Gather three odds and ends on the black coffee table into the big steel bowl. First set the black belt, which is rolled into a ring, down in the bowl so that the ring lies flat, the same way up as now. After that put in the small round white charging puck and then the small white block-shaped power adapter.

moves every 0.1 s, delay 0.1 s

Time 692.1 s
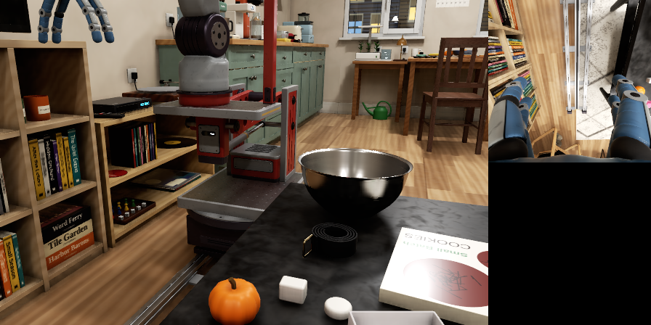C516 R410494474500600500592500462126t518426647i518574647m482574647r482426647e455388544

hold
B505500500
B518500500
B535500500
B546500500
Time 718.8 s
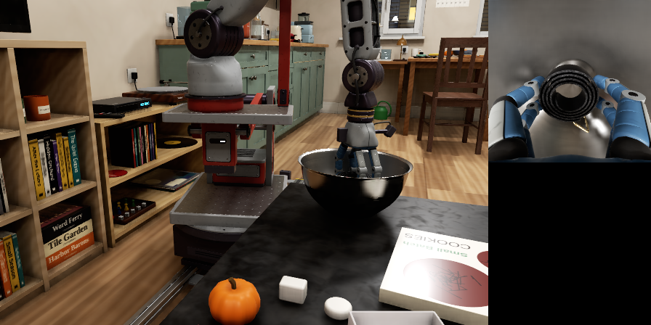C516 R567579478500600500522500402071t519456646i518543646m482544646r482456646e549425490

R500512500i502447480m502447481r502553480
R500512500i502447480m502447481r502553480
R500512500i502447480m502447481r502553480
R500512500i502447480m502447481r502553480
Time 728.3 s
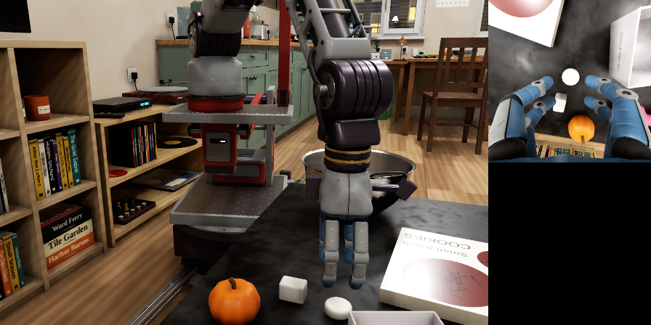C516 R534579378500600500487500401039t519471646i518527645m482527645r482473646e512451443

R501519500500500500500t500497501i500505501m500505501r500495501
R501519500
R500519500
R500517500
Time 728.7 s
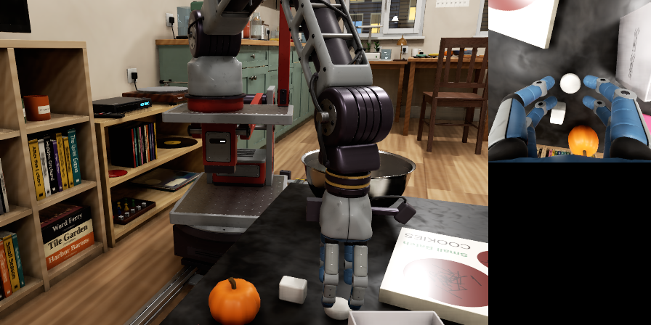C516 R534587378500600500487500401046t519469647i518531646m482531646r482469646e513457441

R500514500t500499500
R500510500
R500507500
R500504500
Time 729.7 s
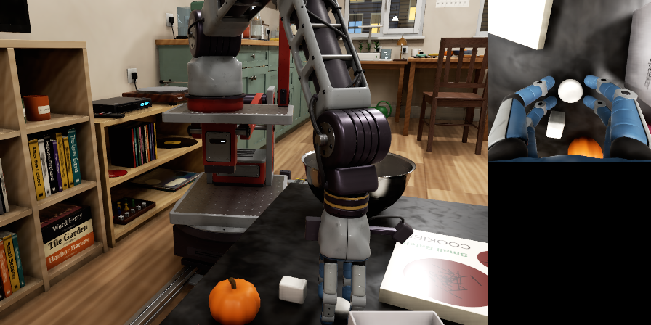C516 R534592378500600500487500401040t519472647i518528646m482528646r482472647e513461440

Rt500505500i500495500m500496500r500505500
Rt500505500i500496500m500496500r500505500
Rt500505500i500496500m500496500r500505500
Rt500505500i500496500m500496500r500505500
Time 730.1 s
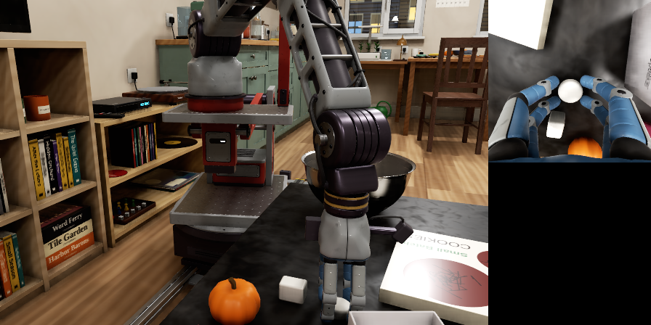C516 R534592378500600500487500401029t519478647i518523646m482524646r482478647e513461440

Rt500505500i500496500m500496500r500505500
Rt500505500i500496500m500496500r500505500
Rt500505500i500496500m500496500r500505500
Rt500501500i500495500m500496500r500505500
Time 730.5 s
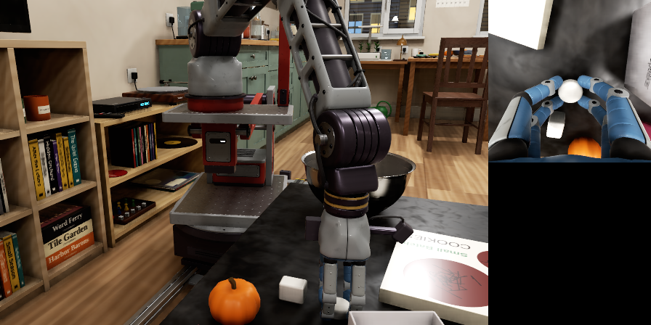C516 R534592378500600500487500401020t519483647i518520647m482520646r482483647e513461440

Rt500507497i500491497m500491497r500509497
Rt500520490i500473487m500473487r500527486
Rt500530483i500460475m500460476r500540474
Rt499522488i500467482m500468483r500533481
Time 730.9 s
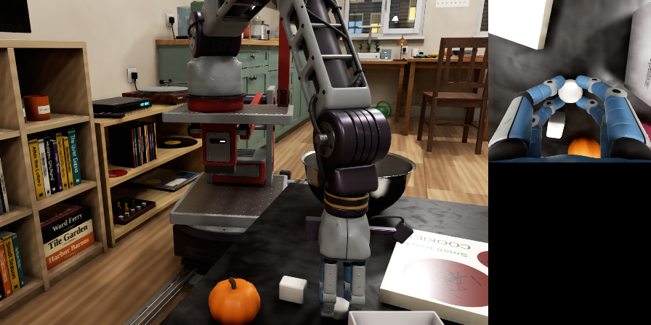C516 R534592378500600500487500401012t520488645i518516645m482516645r482486645e513461440

Rt499520490
Rm500472486r500529484
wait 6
R500499500
R500497500
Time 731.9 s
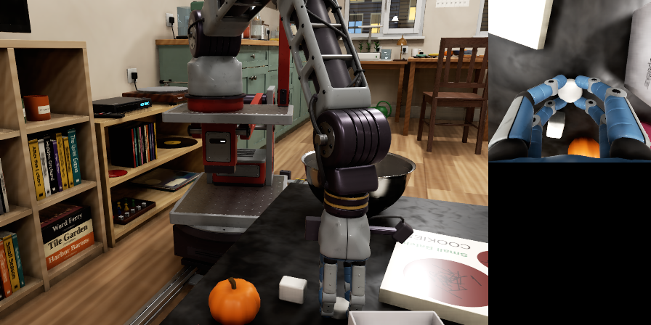C516 R534592378500600500487500401011t521489645i518516645m482514645r482488645e513461440

R500495500t497520490i501468482m501472485r501530483
R501494500
R501493500i501468482m501472485r501529483
R500492500i501468482m501472484r501529483
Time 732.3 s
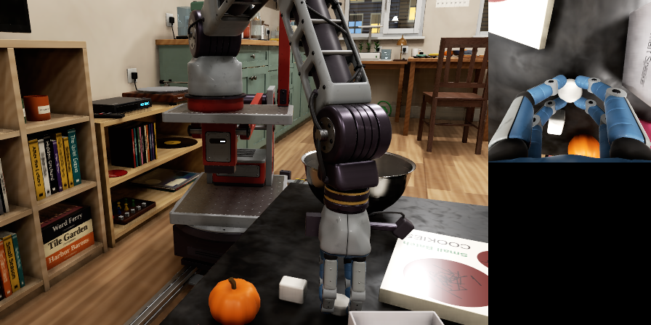C516 R535590378500600500487500401011t520489645i518516645m482514645r482488645e513459440

R500491500i501468482m501472484r501529483
R500491500i501468482m501472485r501529483
R500490500i502468482m502472485r502529483
R500491500i502468482m502472485r502529483
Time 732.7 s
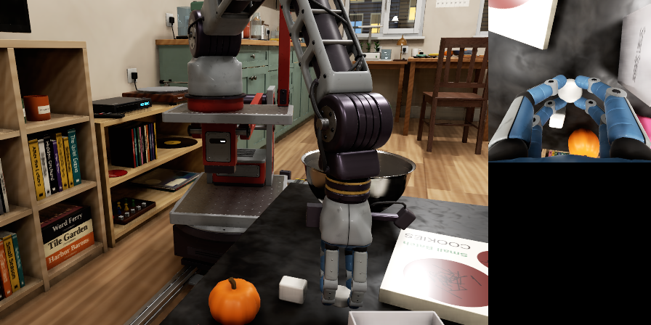C516 R535586378500600500487500401011t520488645i518516645m482514645r482488645e513456441

R500492500i502468482m502472485r502529483
R500494500i502468482m502472485r502529483
R500495500i502468482m502472485r502529484
R500497500500499500500i502468482m502472485r502529484
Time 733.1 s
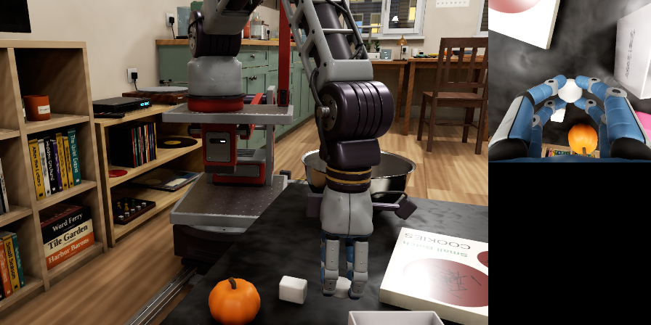C516 R535583378500600500487500401011t520488645i518516645m482514645r482488645e512454442

Ri502468482m502472485r502529484
Ri502467482m502472485r502529484
Ri502467482m502472485r502529484
Ri502467482m502472485r502529484
R500499500i502468482m502472485r502529484
R500496500i502468482m503472485r502529484
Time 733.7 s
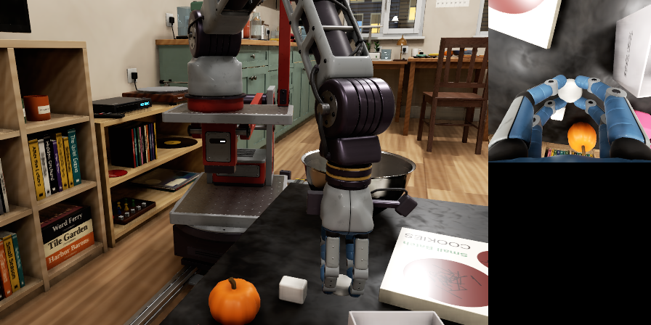C516 R535582378500600500487500401011t520488645i518516645m482514645r482488645e512454442

R500491501t496520490i503467482m503472485r503529484
R500486501i503467482m503472485r503529484
R501481501i503468482m503472485r503529484
R501476502t497520489i503468482m503472485r503529483
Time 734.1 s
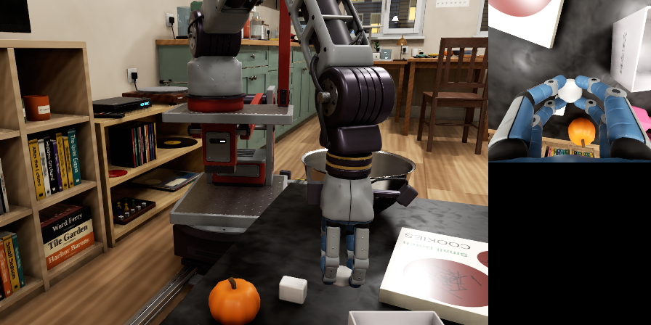C516 R535576378500600500487500401012t520488645i518516645m482514645r482487645e512449444

R501472504500501501500i503468482m503472485r503529483
R501471507i503468482m503472485r503529484
R502471509501500502500i503468482m503472485r503529484
R503474513501500503500i503468482m503472485r503529483
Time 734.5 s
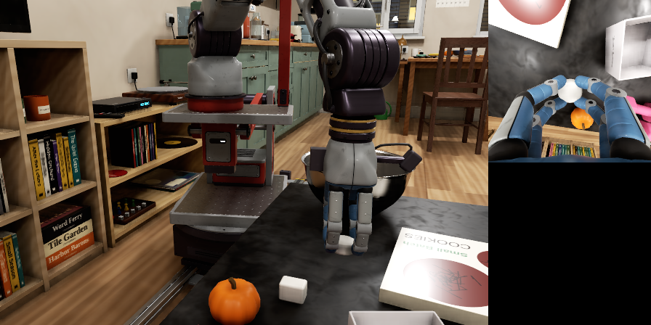C516 R535564381498600500487500401011t520488645i518516645m482514645r482487645e512440448

R505477516501501503500i503468482m503472485r503529483
R506479520501501503500i503468482m503472485r503529484
R507481522501501503500i503468482m503472485r503529484
R507483524500502503500i503468482m503472485r503529484
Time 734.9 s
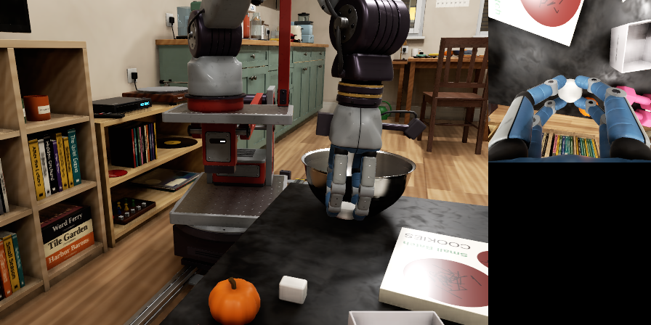C516 R538555389494600501485500401011t520488645i518516645m482514645r482487645e514431455

R507486525501502503500i503468482m503472485r503529484
R508489526501501503500i503468481m503472485r503529483
R508492527501501503500i503468481m504472485r504529483
R508494528501501503500i504468482m504472485r504529484
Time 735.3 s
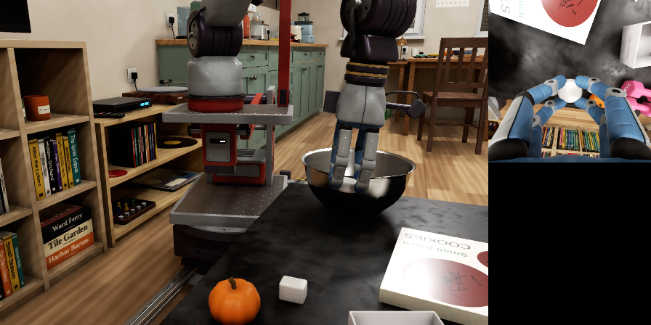C516 R541550401489599502483500401011t520488645i518516645m482514645r482487645e516424462

R507497529501502504500i504468482m504472485r504529484
R506498529501502504500i504468482m504472485r504529484
R506499529501501503500t496520489i504468482m504472485r504529484
R506499528501501503500i504468482m504472485r504529484
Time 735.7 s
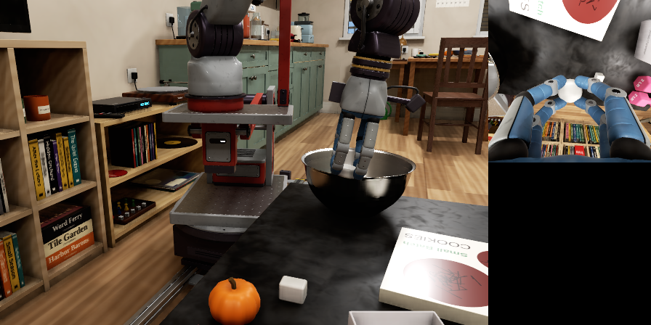C516 R544549413484599503481500402011t520488645i518516645m482514645r482487645e520419469

R507499529501501503500i504468482m504472485r504529484
R506499529501501503500i504468482m504472485r504529484
R506499529501501503500i504468482m504472485r504529484
R506500529501502503500i504468482m504472485r504529484
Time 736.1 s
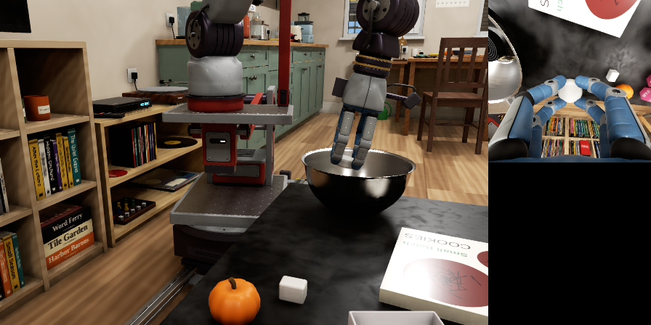C516 R546548426480598504480500402011t520488645i518516645m482514645r482487645e523416475

R506500529501502503500i504468482m504472485r504529484
R505500529501501504500i504468482m504472485r504529484
R506500529501501504500i504468482m504472485r504529484
R506500529502502503500i504468482m504472485r504529484
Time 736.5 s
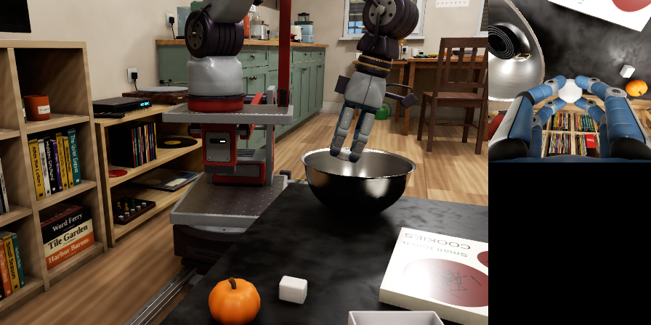C516 R549548439475597505477500403011t520488645i518516645m482514645r482487645e527414480

R506500529502502503500i504468482m504472485r504529484
R507500529501501504500i504468482m504472485r504529484
R507501528501501504500i504468482m504472485r504529484
R507503528502502505500i504468482m505472485r504529484
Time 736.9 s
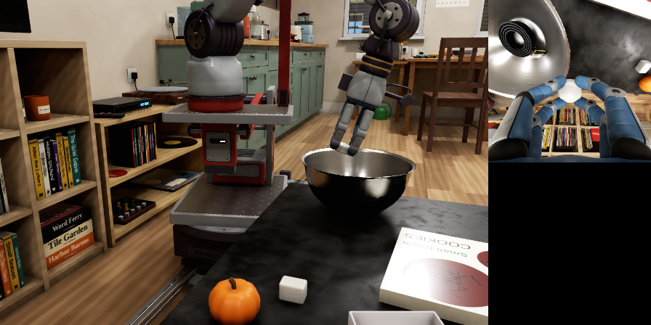C516 R551548451470595508475500403011t520488645i518516645m482514645r482487645e531413486

R508504528502503505500i504468482m505472485r505529484
R509506528501502504500i504468482m505472485r505529484
R508507528501502504500i504468482m505472485r505529484
R507509528502502505500i505468482m505472485r505529484
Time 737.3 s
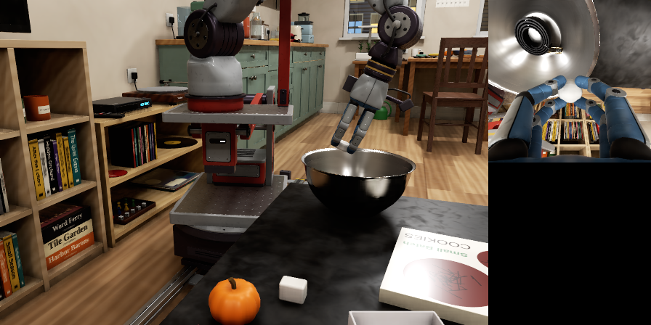C516 R555551464463592510472500404011t520488645i518516645m482514645r482487645e537414490

R506511527502502506500i505468482m505472485r505529484
R503514525502502506500i505468482m505472485r505529484
R501517522502501506500i505468481m505472485r505529483
R499522518502500505500i505468481m505472485r505529483
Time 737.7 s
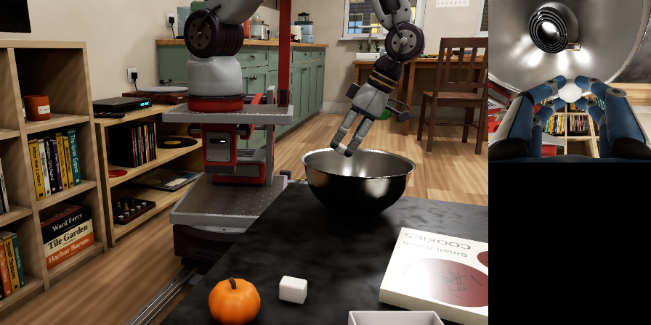C516 R556557475455588514470500405011t520488645i518516645m482514645r482487645e545419493

R498526514502500504500i505468482m505472485r505529484
R497528510502500503500i505468482m505472485r505529484
R496527508501500503500i505468482m505472485r505529484
R496524506i505468482m505472485r505529484
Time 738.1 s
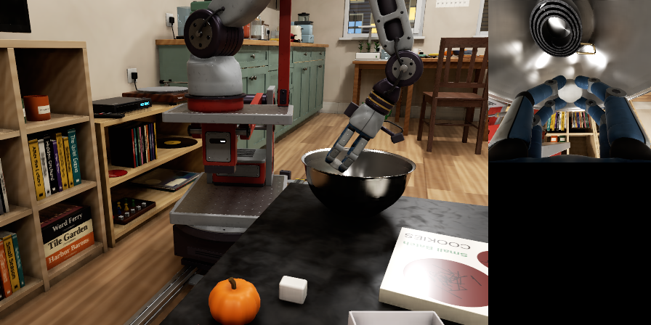C516 R555568480450585516470500405011t520488645i518516645m482514645r482487645e553429491

R497521504501500502500i505468482m505472485r505529484
R498516502i505468482m505472485r505529484
R498511501i505468481m505472485r505529483
Ri505468481m505472485r505529483
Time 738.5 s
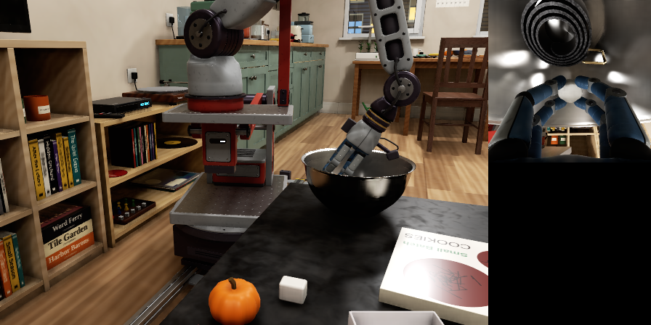C516 R554576481448584517470501405011t520488645i518516645m482514645r482487645e556435489

R500501500i505468482m505472485r505529484
Ri505468482m505472485r505529484
Ri505468482m505472485r505529484
Ri505468481m506472485r505529484
R499501500i505468481m506472485r506529484
R499503500i505468481m506472485r506529484
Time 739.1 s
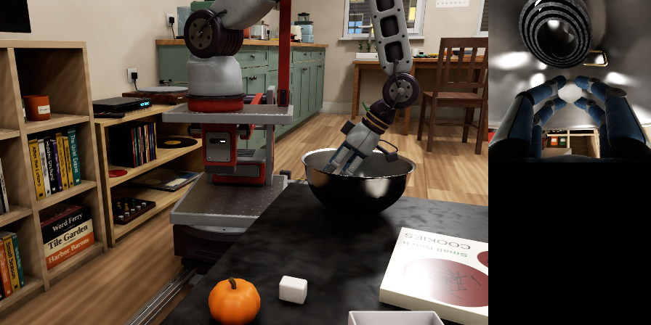C516 R554576481449584517470501405011t520488645i518516645m482514645r482487645e557435489

R498504500i505468482m506472485r506529484
R498505501i505468482m506472485r506529484
R497506501499500501500i506468482m506472485r506529484
R496507501i506468481m506472485r506529484
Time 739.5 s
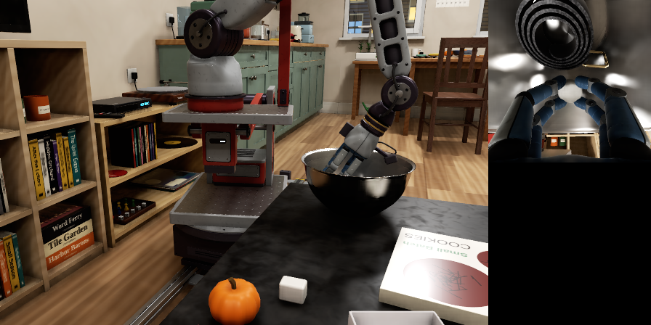C516 R553578481449584516470500405011t520488645i518516645m482514645r482487645e557437488

R496508501i506468481m506472485r506529484
R497508500i506468481m506472485r506529484
R497507500i506468482m506472485r506529484
R497505501i506468482m506472485r506529484
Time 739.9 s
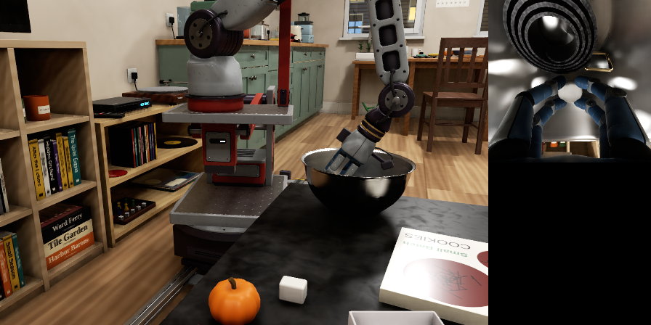C516 R551581482448584516470499405011t520488645i518516645m482514645r482487645e558439487

R498504501i506468481m506472485r506529484
R499503500i506468481m506472485r506529484
Ri506468481m506472485r506529484
Ri506468482m506472485r506529484
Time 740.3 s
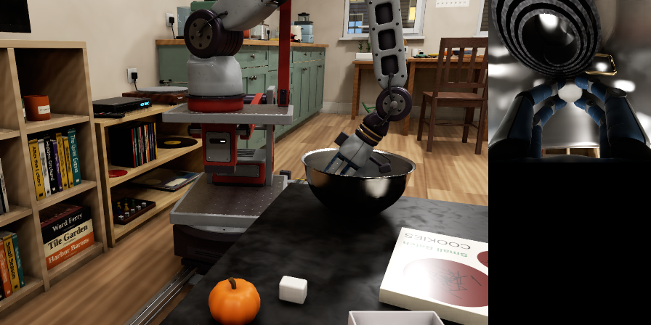C516 R550583482448584516470499405011t520488645i518516645m482514645r482487645e559440487

R500500500i506468482m506472485r506529484
Ri506468481m506472485r506529484
Rt498516492i503475487m503479490r503523489
Rt499505498i502491497m502492497r502508497
Rt500499500i500500501m500500501r500500501
Ri500501500m500501500r500499500
Rt499500500
